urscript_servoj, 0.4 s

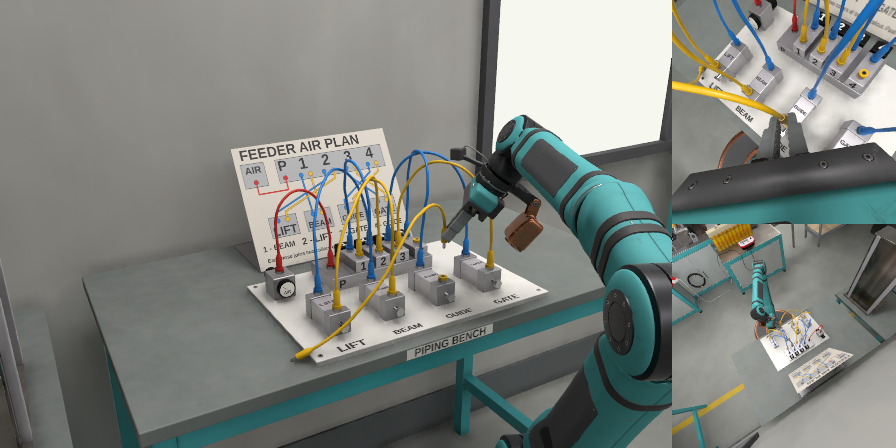R joints 16 -38 127 35 83 101, 334 53 163, 29 51 -81, 87 -49 1, 11. Camera -724 596 623, 90 -27 -35, -29 -96 -3
servoj([0.2820, -0.6647, 2.2116, 0.6082, 1.4484, 1.7694])
rq_move(229)

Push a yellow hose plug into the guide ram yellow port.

servoj([0.2814, -0.6699, 2.3087, 0.6152, 1.3726, 1.7173])
rq_move(255)
